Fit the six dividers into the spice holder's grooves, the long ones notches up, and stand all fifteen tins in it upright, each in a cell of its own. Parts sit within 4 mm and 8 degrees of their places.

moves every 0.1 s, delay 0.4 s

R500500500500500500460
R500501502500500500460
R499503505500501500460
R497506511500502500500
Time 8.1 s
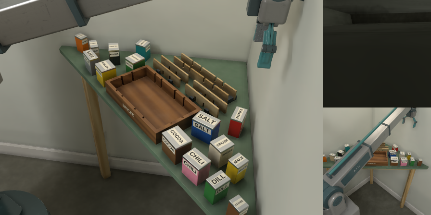C542 R552592398499600500486500401096e529543400

R495510518500503500460
R493515527500505500460
R490521536500507500460
R488526543500509500473
R487529548500511500500
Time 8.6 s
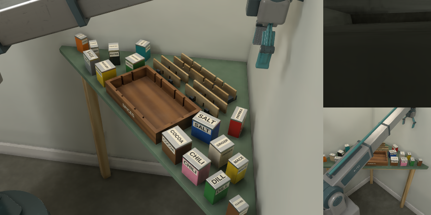C542 R552593400499600500485500401079e528544401

R487530549500513500500
R487530549500515500500
R487531549500516500500
R486531549500517500500
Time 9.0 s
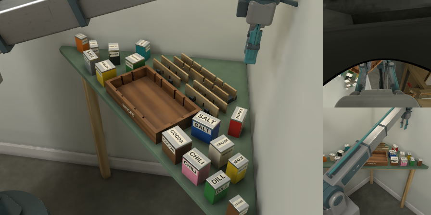C542 R549599410499600500479500402024e525549410

R486530549501517500500
R485528549501517500500
R486528549501517500500
R486527551500517500500
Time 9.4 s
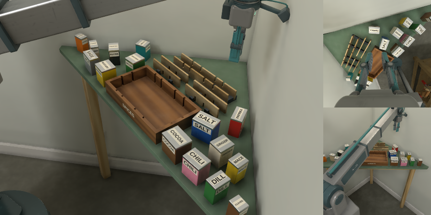C542 R545609426499600500463500407024e521558424

R487528551500517500500
R487530552500516500500
R487531551500516500500
R486530551500515500500
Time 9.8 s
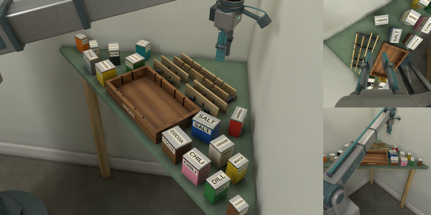C542 R540618442499600500446500416024e516567438

R486531551501514500500
R486531550501512500500
R489534547501510500500
R492538541500507500500
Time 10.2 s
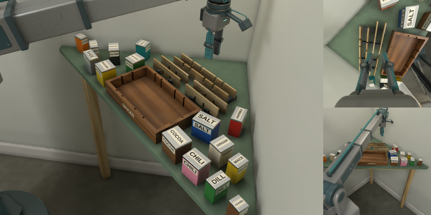C542 R536628458499600500432500427024e512575453

R496538531
R499537520500502500500
R500529512
R500521507
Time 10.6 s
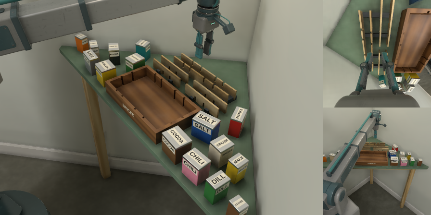C542 R532638475499600500422500438024e508584467

R500512504
hold
hold
hold
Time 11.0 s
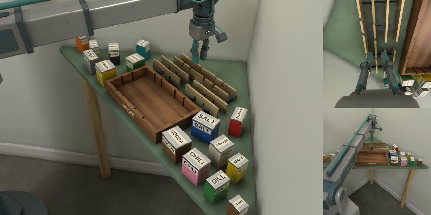C542 R531650483499600500419500441024e508594474

R500501500
R501504499
R502509499
R504516499500501499500
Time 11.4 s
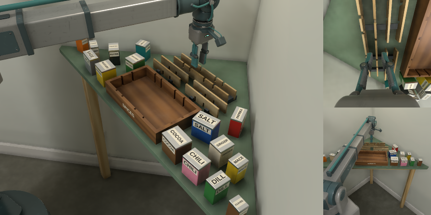C542 R531653484499600500419500441024e508597475

R505523499
R504527499
R503528500
R502525500
R501518499
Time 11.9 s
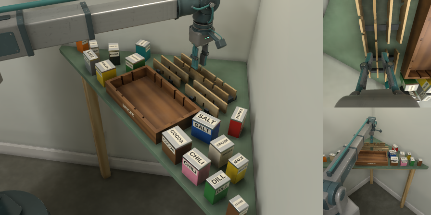C542 R531655484500600500419500441024e508599475

R500510499
R500505499
hold
hold
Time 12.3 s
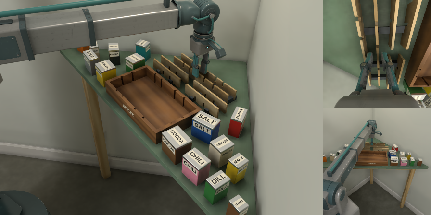C542 R533664484500600500419500442024e509607475

hold
R500500500500500500476
hold
hold
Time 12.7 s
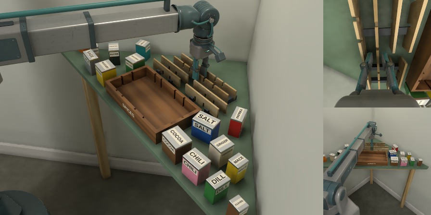C542 R533667483500600500419501442024e509609474

hold
hold
hold
hold
hold
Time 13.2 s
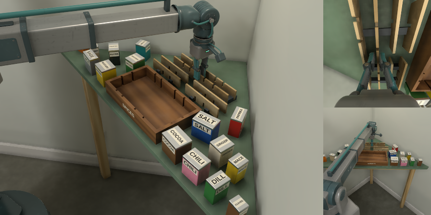C542 R533667483500600500419500442007e509609474

R499496501
R499492501
R498484501
R498476501
R499468500
